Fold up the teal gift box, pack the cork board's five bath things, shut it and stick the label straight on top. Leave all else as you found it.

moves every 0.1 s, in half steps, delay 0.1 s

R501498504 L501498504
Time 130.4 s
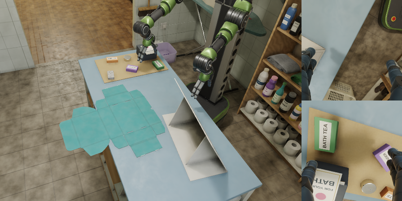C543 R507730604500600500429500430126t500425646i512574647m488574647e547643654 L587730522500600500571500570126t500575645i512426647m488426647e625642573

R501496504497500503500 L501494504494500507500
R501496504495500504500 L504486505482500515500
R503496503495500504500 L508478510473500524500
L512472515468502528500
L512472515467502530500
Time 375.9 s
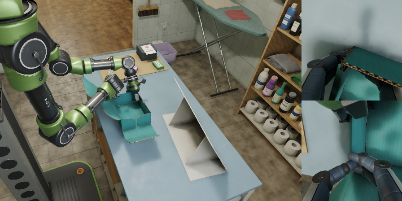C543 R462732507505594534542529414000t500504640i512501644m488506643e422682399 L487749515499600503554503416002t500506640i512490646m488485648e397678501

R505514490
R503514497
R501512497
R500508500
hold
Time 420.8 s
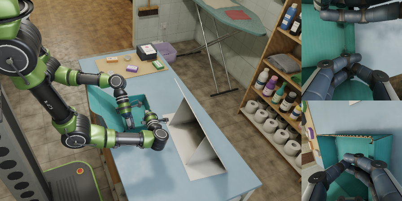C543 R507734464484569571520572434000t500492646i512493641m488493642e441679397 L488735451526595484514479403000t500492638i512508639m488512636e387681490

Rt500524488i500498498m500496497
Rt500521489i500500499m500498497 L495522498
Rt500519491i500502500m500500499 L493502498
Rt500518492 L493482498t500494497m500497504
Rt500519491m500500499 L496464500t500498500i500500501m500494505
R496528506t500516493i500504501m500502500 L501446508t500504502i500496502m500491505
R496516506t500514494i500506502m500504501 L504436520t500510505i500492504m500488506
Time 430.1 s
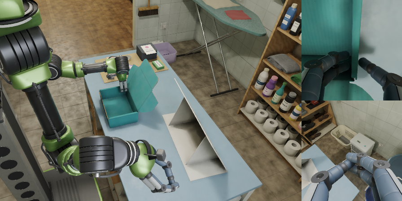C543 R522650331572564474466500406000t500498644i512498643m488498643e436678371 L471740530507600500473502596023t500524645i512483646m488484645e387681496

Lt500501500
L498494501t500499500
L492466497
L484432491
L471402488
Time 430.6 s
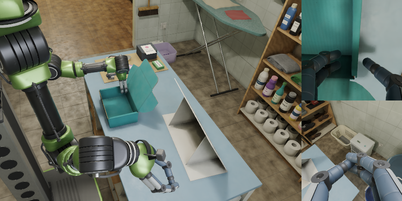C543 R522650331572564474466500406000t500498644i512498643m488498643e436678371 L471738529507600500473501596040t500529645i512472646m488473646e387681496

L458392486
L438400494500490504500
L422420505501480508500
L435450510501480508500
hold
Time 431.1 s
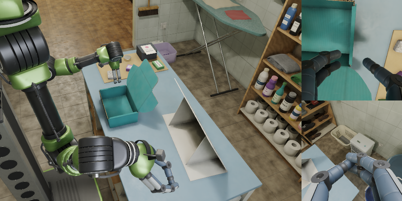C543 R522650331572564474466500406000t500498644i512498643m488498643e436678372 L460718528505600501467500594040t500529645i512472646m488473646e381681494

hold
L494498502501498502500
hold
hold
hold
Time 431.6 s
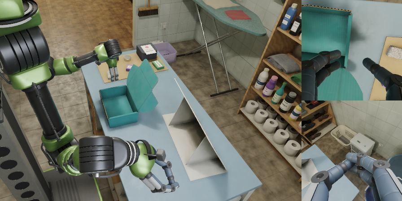C543 R522650331572564474466500406000t500498644i512498643m488498643e436678372 L457716529503600502463499593040t500529645i512472646m488473646e380682494

hold
hold
L498500501
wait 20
B500502500
B500509500
B501520499
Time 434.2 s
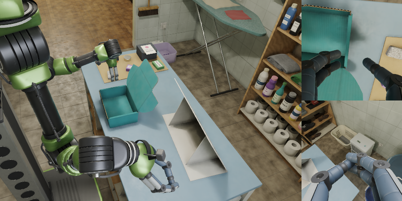C543 R522650331572565474466500406000t500498644i512498643m488498643e436678372 L457716529503600502463499593040t500529645i512472646m488473646e380682494

B501533498
B501544497
B501554497
B502561497
B502566497
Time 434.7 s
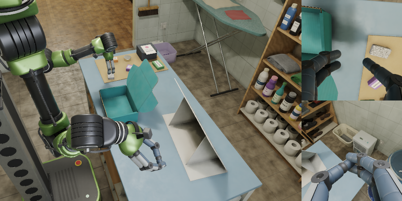C543 R511650353572564473465500406000t500498644i512498643m488498643e426678394 L448717551503600502464499593040t500529645i512472646m488473646e371682517

B502569497
B502569497
B502566497
B501561497
B501555497
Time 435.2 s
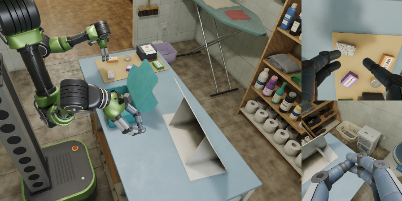C543 R498650380571564472464500407000t500498644i512498643m488498643e415678419 L437717579503600502465499594040t500529645i512472646m488473646e361682542

B501546497
B501535498
B501522499
B500510500
hold
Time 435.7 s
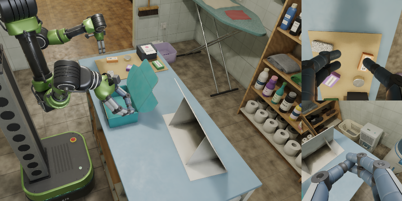C543 R490649397571564471463500407000t500498644i512498643m488498643e406678439 L430717596503600501466500594040t500529645i512472646m488473646e353682563

hold
hold
hold
hold
hold
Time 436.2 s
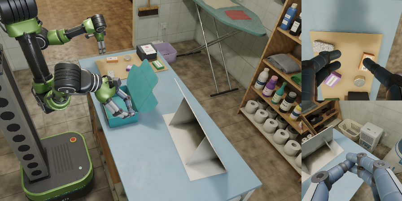C543 R490650395571564472463500407000t500498644i512498643m488498643e406678438 L431716595503600502466499594040t500529645i512472646m488473646e353682563

L537472503500516500500t500507500i500493500m500492500
L578444502502530499500t500504500i500495500m500495500
L613422503500540500500t500512500i500488500m500487500
L621418502499540503500t500503500i500496500m500496500
L622418504498540505500t500510500i500490500m500490500
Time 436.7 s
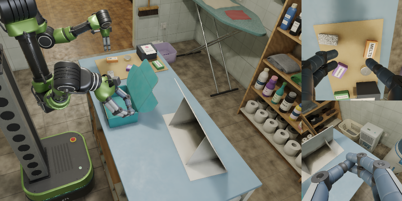C543 R490650396571564472463500407000t500498644i512498643m488498643e406678439 L443708595503600502481499598055t500537645i512465646m488464647e361680564

L620418505499540503500t500511500i500489500m500489500
L618418505499542503500
L621416506498542501500i500493500
L621416506498540501500
L615420504500534500500
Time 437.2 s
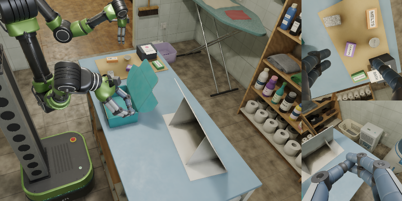C543 R490650396571564472463500407000t500498644i512498643m488498643e406678439 L469691596500600500511500599078t500548645i512453646m488453647e386672567

L581442503499522498500
L541468501
L510488503499504498500
hold
L496498501
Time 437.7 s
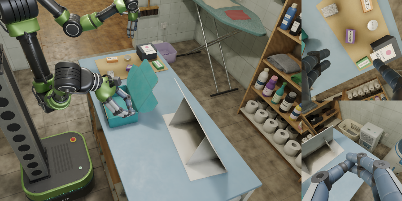C543 R490650396571564472463500407000t500498644i512498643m488498643e406678439 L482683596500600500523501597079t500549645i512452646m488452647e400663569

hold
R498502501 L498504501
R498510501e502510499 L498510501e502510499
R496522501e502524499 L496524501e500524500
R496536501e502540499 L496538501e502540499
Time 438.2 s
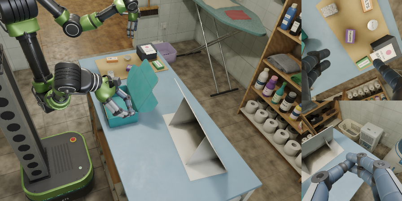C543 R490651396571564472463500407000t500498644i512498643m488498643e405678439 L482684596500600500523500597079t500549645i512452646m488452647e400663569

R496550501e499550503 L496552501e500550500
R496562501e494556507 L496562501e497554499
R496562501e496556506 L498562501e497554499
R496556501e497554503 L498558501e500554500
R496552501e500554500 L498552501e502552499
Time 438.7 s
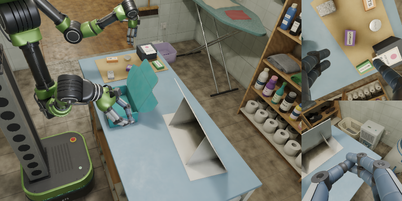C543 R490662396571564472463500407000t500498644i512498643m488498643e405688440 L482695596500600500523500597079t500549645i512452646m488452647e400673569

R498552501e502554499 L496552501e502554499
R498554501e502554499 L496552501e502554499
R498554501e500554500 L496554501e500554500
R496550501e502554499 L498552501e502552499
R496550501e502554499 L498552501e502552499
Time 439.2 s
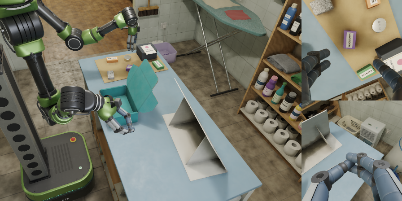C543 R490674396571564472463500407000t500498644i512498643m488498643e405699440 L482706596500600500523500597079t500549645i512452646m488452647e400684569

R496552501e502554499 L498552501e502554499
R496554501e500556500 L496554500e500554500
R496554501e500554500 L496554501e500554500
R496552501e502554499 L496552501e500554500
R498550501e502554499 L498552501e503554501
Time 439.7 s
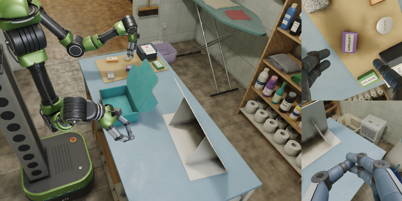C543 R490685396571564472463500407000t500498644i512498643m488498643e405711440 L482718596500600500523500597079t500549645i512452646m488452647e399695569

R498546501e505554496 L498548501e504552500
R498536501e509550490 L498538501e506548500
R496524501e508534493 L498524501e504534500
hold
hold
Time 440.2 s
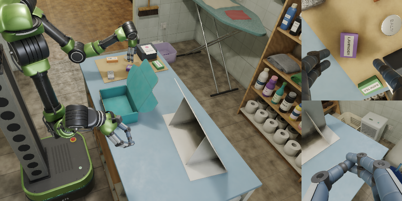C543 R490694396571565472463500407000t500498644i512498643m488498643e406721439 L482726596500600500523500597079t500549645i512452646m488452647e400706569

hold
hold
R498498501 L491546493500498500500t500497500i500502500m500502500
L487588488500496500500t500491500i500507500m500507500
L485610489t500496500i500503500m500503500
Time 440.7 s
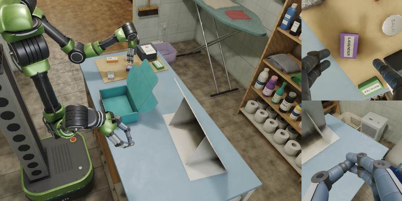C543 R490694396571564472463500407000t500498644i512498643m488498643e406722439 L482729595500600500523500597077t500548645i512453646m488453647e400707569

L488598496500496500500t500485499i500512500m500512500
L493574503t500502500i500499500m500499500
L495554504t500497500i500503500m500503500
L497532503t500493500i500509500m500509500
Lt500488500i500512500m500512500
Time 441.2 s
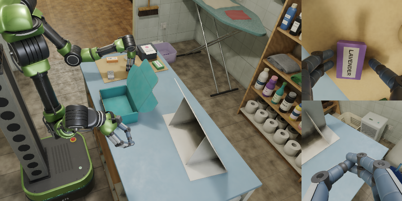C543 R490694396571564472463500407000t500498644i512498643m488498643e406722438 L480747595499600500521501598064t500540645i512459647m488459647e394711567

Lt500488500i500512500m500512500
Lt500498500i500501500m500501500
Lt500486496i500511498m500511498
Lt500473490i500520494m500521494
Lt500468487i500526492m500526492
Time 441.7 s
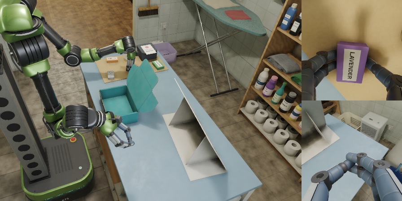C543 R490694396571564472463500407000t500498644i512498643m488498643e406722438 L480748595500600500521500598045t500530645i512468647m488468647e393712567

L496496501
L496478501t500469487i500528491m500528491
L496456500
L496416491
L492386475500502500500
